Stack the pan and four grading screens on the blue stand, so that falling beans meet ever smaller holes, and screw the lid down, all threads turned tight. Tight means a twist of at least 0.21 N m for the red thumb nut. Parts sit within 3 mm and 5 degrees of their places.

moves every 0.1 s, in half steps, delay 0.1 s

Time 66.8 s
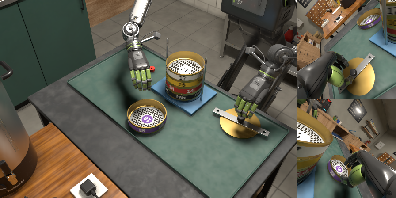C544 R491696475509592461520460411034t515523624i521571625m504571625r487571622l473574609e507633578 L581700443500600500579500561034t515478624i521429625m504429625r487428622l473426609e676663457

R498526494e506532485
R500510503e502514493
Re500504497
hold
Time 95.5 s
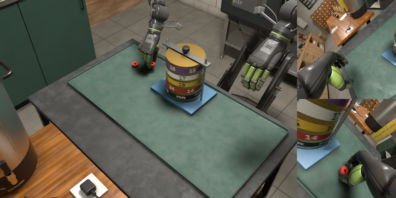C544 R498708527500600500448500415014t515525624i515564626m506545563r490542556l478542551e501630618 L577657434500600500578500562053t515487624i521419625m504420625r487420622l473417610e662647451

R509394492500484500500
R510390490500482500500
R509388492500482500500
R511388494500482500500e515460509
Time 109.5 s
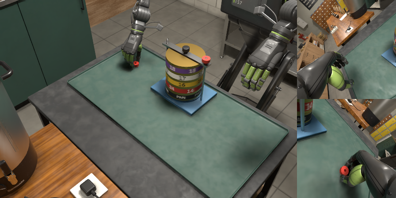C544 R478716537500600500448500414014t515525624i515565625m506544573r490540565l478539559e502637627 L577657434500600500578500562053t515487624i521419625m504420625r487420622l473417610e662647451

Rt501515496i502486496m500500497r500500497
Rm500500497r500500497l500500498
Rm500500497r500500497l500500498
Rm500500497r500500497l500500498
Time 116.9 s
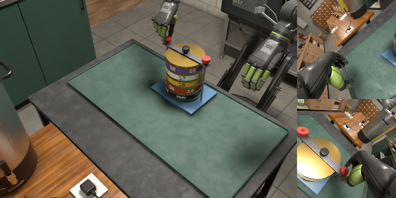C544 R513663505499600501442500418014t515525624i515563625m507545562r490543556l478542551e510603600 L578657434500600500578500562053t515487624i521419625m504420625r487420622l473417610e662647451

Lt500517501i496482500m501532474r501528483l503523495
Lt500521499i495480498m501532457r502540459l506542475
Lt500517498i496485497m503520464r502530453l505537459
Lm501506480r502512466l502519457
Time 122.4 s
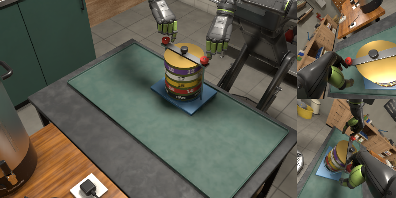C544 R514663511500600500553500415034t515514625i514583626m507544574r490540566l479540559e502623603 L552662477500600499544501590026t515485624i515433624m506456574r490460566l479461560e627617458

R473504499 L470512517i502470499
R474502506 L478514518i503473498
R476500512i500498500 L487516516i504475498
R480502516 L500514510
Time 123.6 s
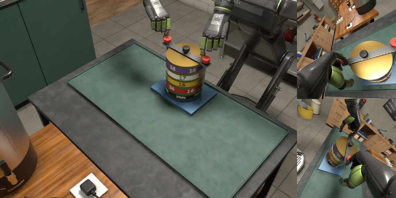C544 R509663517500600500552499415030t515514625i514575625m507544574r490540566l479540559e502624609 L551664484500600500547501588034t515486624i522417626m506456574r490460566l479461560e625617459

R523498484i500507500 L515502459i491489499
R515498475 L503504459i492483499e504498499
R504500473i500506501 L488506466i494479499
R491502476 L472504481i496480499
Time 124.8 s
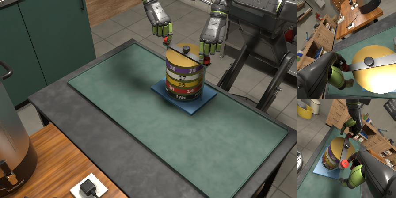C544 R509664509500600500553500415036t515514625i514585625m507544574r490540566l479540559e502624603 L547664478500600499544501590036t515486624i514413625m506456574r490460566l479461560e623617460

R494496531i502487500 L517498525i500515499
R507496531i503486500 L524498517i499514499
R516496526i503490499 L529496507i499509499
R522498518i503496499 L530498496
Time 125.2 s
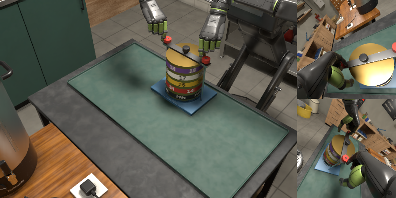C544 R506663514500600499552499414031t515514625i514575625m507544574r490540566l479540559e501625607 L548664483500600499545501589029t515485624i516426625m506456574r490460566l479461560e622617460

R520498509i501503500e501496507 L525500487i499497501
R518498503i499507501e501494502 L516500485i499493501
R517500499i498508501e502494499 L510500481i499490501
R518500493i498508501 L506500479i499488501
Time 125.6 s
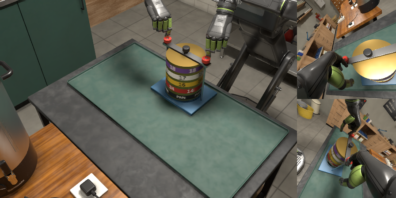C544 R510663517500600500552500415029t515514625i516573625m507544574r490540566l479540559e502624610 L553664482500600499545501589027t515485624i516430625m506456574r490460566l479461560e626618458

R519498485i499508501 L500500474i499486501
R515500477i499509501 L493500472i498483501
R508500472i499509500 L486502473i498479501
R498500473i499508500 L477504478i499477501e493496504
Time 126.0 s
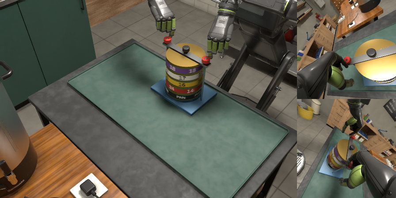C544 R514663515500600500553500415031t515514625i515577626m507544574r490540566l479540559e502624608 L554664479500600499545501589026t515485624i516433624m506456574r490460566l479461560e628618457

R491500476 L472506484i500475500
L473502496i501480499
Ri500498500 Li501498500
R504496507i500495500 Li500510501
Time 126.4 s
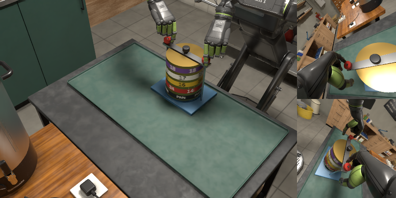C544 R513664510500600500553500415035t515514625i515585626m507544574r490540566l479540559e502623604 L550665475500600500544500590038t515485624i514408625m506456574r490460566l479461560e627618458

Ri500493500 Li500513501
Ri500491499
R501498502i501490499 Li501508500
Ri501490499 Li501509500
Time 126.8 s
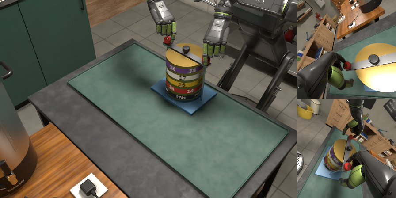C544 R513663511500600500553500415035t515514625i514585626m507544574r490540566l479540559e502623604 L550664475500600499545501590035t515486624i514414626m506456574r490460566l479461560e627618458

Ri501490499 Li501509499
Li501509499
R497496505i501490500 L498498507i501510499
R490496500i501490500 L492496512
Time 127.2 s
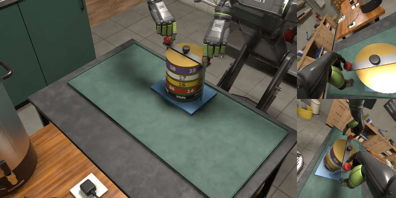C544 R513664510500600500553500415034t515514625i514582625m507544574r490540566l479540559e502623604 L550664475500600499544501590034t515485624i515417625m506456574r490460566l479461560e627618458

R483494498i501489500 L487496519i501511499
R477496501 L486496524
R474496506i500489499 L489496527i502513500
R476498515i500488499 L495496532i502515500
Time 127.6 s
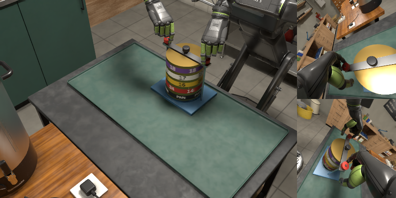C544 R511663508500600500553500415034t515514625i515582626m507544574r490540566l479540559e502624602 L548664476500600499544501590035t515485624i515415625m506456574r490460566l479461560e624618459

R481498524 L504496533i501516499
R491496530i502487499 L514496530i500518499
R503496532 L523496522i499517498
R512496527i503493499 L527496511
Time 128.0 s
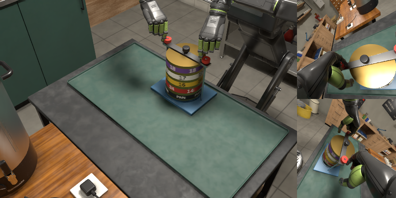C544 R506663512500600499552499414029t515514625i514573625m507544574r490540566l479540559e502624605 L547664482500600499545501589028t515485624i517428625m506456574r490460566l479461560e622617460

R517500517i501499500 L525498503i499498500
R514500511i499507501 L521502494i499490501
R516502507i499509501e501494507 L517502489i499489501
R520500502i499510501 L513500484
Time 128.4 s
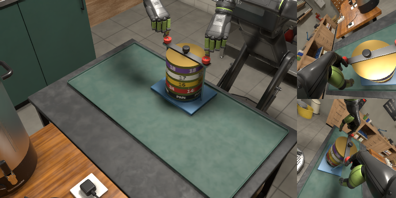C544 R509663516500600500552500415028t515514625i516570625m507544574r490540566l479540559e502625609 L552664483500600499545501589028t515485624i516429625m506456574r490460566l479461560e625617459

R523500497i499511501 L511500478i499490501
R521500491i499510500 L507502474i499489501
R519498482i499510500 L502502470i499486501
R514500476i499510500 L491502474i499483501
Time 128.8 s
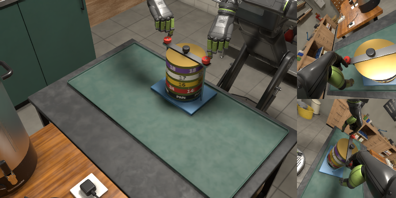C544 R513663517500600500552500415030t515514625i516575625m507544574r490540566l479540559e502624609 L554664480500600499545501589027t515485624i516431624m506456574r490460566l479461560e628618458

R506500472i499510500 L479502478i499480501
R495500475 L470502486i499480500
R488500482i499502500 L469500497i501486500
R487498490i500496500 L476500509i501497500
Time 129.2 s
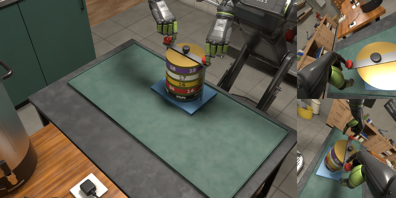C544 R514664511500600500553500415036t515514625i515586625m507544574r490540566l479540559e502624605 L551664475500600500544500590036t515485624i514412625m506456574r490460566l479461560e628619457

R486496496i500494500 L487498516i501507500
R487496500i500492500 L492496519i501510500
R484496505i500491500 L495496519i500509500
R482498512i500490500 L499498521i500509500e486494509
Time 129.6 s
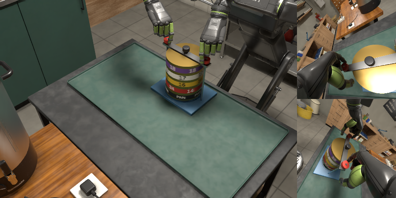C544 R510664509500600500553500415036t515514625i515586625m507544574r490540566l479540559e502624602 L547664478500600499544501590036t515486624i515413625m506456574r490460566l479461560e624618459

R481498518i501488500 L505498525i500511500e494492505
R487496526i501487500 L511498527i500513500
R496496529i502486500 L519498523i500515500
R508498532i504485499 L527500517i499516500
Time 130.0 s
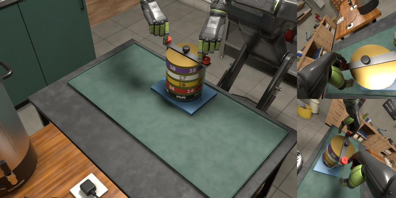C544 R506664512500600500552500415034t515514625i513582625m507544574r490540566l479540559e502625605 L547664481500600499545501589036t515486624i516413625m506456574r490460566l479461560e622617460

R517498527i503490499 L532498507i499515499
R525496518e501494514 L530498496i498508499
R522496505i500505501 L523500487i499500500
R517500499i499508501 L515502480i499493500
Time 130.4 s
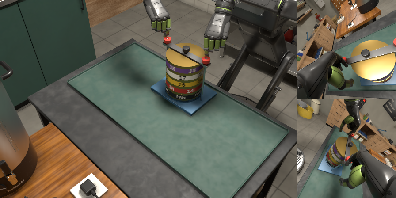C544 R509663517500600499552500415028t515514625i516571625m507544574r490540566l479540559e502624609 L552664483500600499545501589027t515485624i515430625m506456574r490460566l479461560e625617459

R516502497 L508500481i500491501
R516500492i499507501 L502500480i500488501
R519500485i499508500 L497500477i499486501
R515500477i499509500 L490500472i499483501
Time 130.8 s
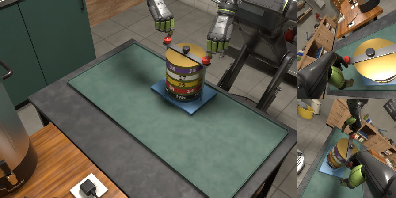C544 R512663516500600500552500415030t515514625i516574625m507544574r490540566l479540559e502624609 L554664480500600499545501589026t515485624i516433624m506456574r490460566l479461560e628618458

R507500474i499510500 L483500473i499479501
R496500473i499508500 L477502478i499475501
R488502476i500501500 L471504487i499472501
R483502483i500497500 L466506497i500471500
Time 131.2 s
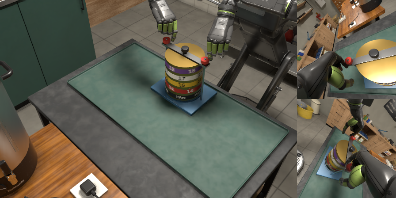C544 R514663512500600500553500415035t515514625i515584625m507544574r490540566l479540559e502624605 L553664476500600499544501590027t515485624i515431624m506456574r490460566l479461560e628618458

R478502489i500496500 L465504511i502475499
R474500500i500496500 L474500521i503492499
R478498511i500494500 L492496525i500510501
R485496517i500492500 L505494525i499516501e492490506
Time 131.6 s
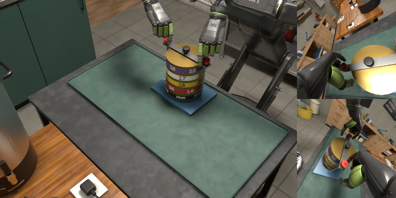C544 R509664509501600500553499415036t515514625i515585625m507544574r490540566l479540559e502624602 L546665478500600500544500590041t515486624i516403624m506456574r490460566l479461560e623619459

R489498522i501490500 L509494524i499515501
R492498525i502488500 L515496521i500513500
R500498528i503487500 L521496519i499515500
R508496529i503487500 L527496514i499515500
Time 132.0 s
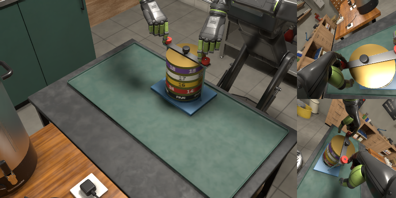C544 R506664512500600499552499414035t515514625i513583625m507544574r490540566l479540559e502625605 L547664482500600500545500589036t515486624i517413625m506456574r490460566l479461560e622617460

R519498526i503490500 L532496505i498512500
R524498517i502497500 L532498495
R522498505i500504500e501494504 L523500487i499498500
R518500500i499507500e501492502 L513502481i500494500
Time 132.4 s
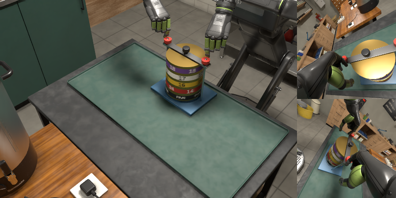C544 R509663517500600499552500415028t515514625i516571625m507544574r490540566l479540559e501625609 L553664483500600499545501589029t515485624i515427625m506456574r490460566l479461560e625617459

R519500498i499507500 L506500482
R518498493i499509501 L503498482i500495500
R517498486i499509501 L499500477i499492500
R515498477i499510501 L493500475i499490501
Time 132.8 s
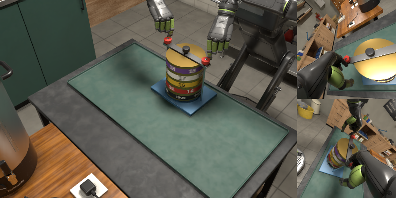C544 R512664516500600500552500415030t515514625i516574625m507544574r490540566l479540559e502624609 L554664480500600499545501589028t515485624i516429625m506456574r490460566l479461560e628618458

R508500472i498510500 L484500477i499487501
R499500470i498510500 L476502481i499483501
R491500476i498507499 L473504489i500480501
L477504493i500478501
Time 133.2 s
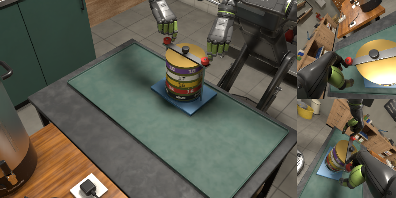C544 R515663511500600500553500415035t515514625i514584626m507544574r490540566l479540559e502624605 L553664476500600499544501590026t515485624i515432624m506456574r490460566l479461560e628618457

R493502498i500496500 Li501477501
Ri501495500 Li503485499
Ri501494500 Li502496500
Ri501492500 L505496506i500508500
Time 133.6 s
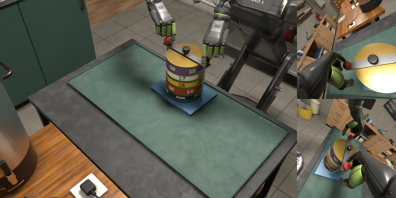C544 R513664510500600500553500415036t515514625i514586625m507544574r490540566l479540559e502624603 L549665475500600499544500590038t515486624i516408625m506456574r490460566l479461560e626619458

Ri501491500 Li499512501
Ri501489500 L507496505i499512500
Ri501489500 L506496508i500513500
Ri501489500 Li500514500
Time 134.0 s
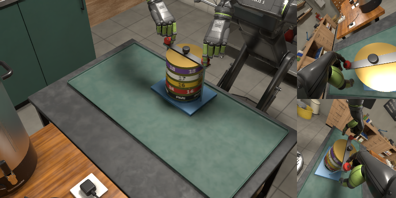C544 R513664510500600500553500415035t515514625i515584625m507544574r490540566l479540559e502624604 L550665475500600499544501590037t515486624i515411625m506456574r490460566l479461560e627619458

Ri501489499 L505496509i501516500
Ri501489499 Li501517500
Ri501488499 Li502518499
Li502519499
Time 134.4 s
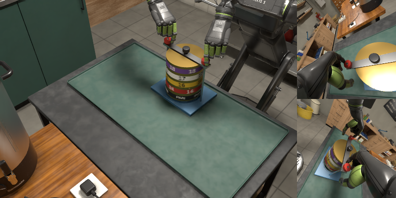C544 R514664509500600500553500415034t515514625i515581625m507544574r490540566l479540559e502624604 L551665475500600499544501590035t515486624i514414625m506456574r490460566l479461560e627619458

Ri501489499 Li503519498
Ri501489499 Li503519498
Li504519498
R493498504i501489499 L494496518i504519498
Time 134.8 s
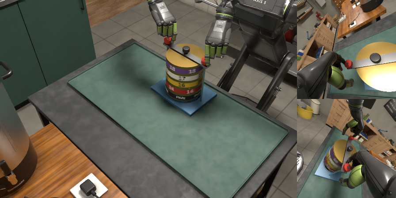C544 R514664509500600500553500415033t515514625i515580625m507544574r490540566l479540559e502624604 L551665474500600499543501590034t515485624i513418625m506456574r490460566l479461560e627619458

R486498496i501489499 L485496523i504519498
R478498492 L479496528i504520498
R469500494 L478496533
R464500503 L482496541i505523497
